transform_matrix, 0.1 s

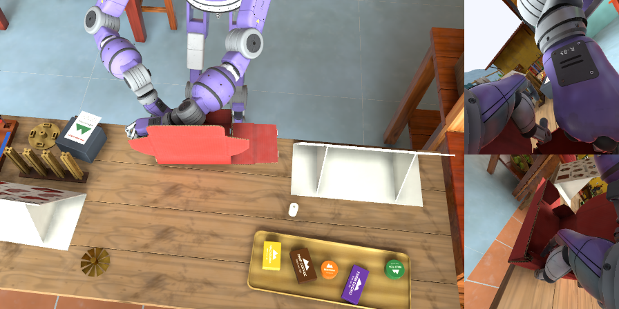R 521 -127 821, 27 -24 -93, 25 95 -17, 15, tips 14 31 124, 15 77 125, 6 46 63, -10 43 55. L 597 -170 878, 17 -39 -91, -6 91 -40, 26, tips 16 -18 108, 16 -74 107, 6 -44 74, -10 -40 65. Base. Camera 1315 214 2142, -48 -6 -88, -10 100 -2
right matrix: -0.929 0.251 0.274 0.521 0.187 0.953 -0.239 -0.127 -0.321 -0.171 -0.932 0.821; gripper: 0.015; thumb: 0.014 0.031 0.124; index: 0.015 0.077 0.125; middle: 0.006 0.046 0.063; ring: -0.010 0.043 0.055
left matrix: -0.983 -0.060 0.173 0.597 -0.123 0.914 -0.386 -0.170 -0.135 -0.401 -0.906 0.878; gripper: 0.026; thumb: 0.016 -0.018 0.108; index: 0.016 -0.074 0.107; middle: 0.006 -0.044 0.074; ring: -0.010 -0.040 0.065
base: 0.000 0.000 0.000

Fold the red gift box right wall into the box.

right matrix: -0.929 0.255 0.269 0.520 0.191 0.951 -0.243 -0.128 -0.317 -0.174 -0.932 0.818; gripper: 0.000; thumb: 0.018 0.043 0.121; index: 0.016 0.071 0.125; middle: 0.006 0.045 0.063
left matrix: -0.983 -0.062 0.175 0.597 -0.127 0.912 -0.391 -0.171 -0.135 -0.406 -0.904 0.866; gripper: 0.027; thumb: 0.016 -0.017 0.106; index: 0.016 -0.076 0.107; ring: -0.010 -0.040 0.066
